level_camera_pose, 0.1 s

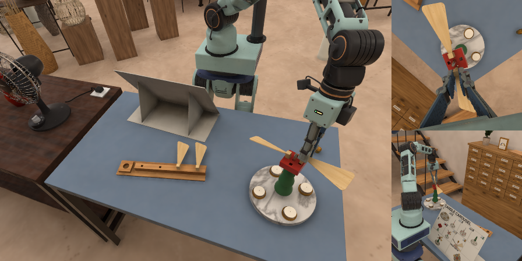R 255 514 373, -10 98 -14, 75 17 64, 12. Base. Camera 771, -6 73 68, 100 9 0
R564629343490598486575517564012 B500500500

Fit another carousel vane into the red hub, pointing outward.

R564631343490598486575517564000
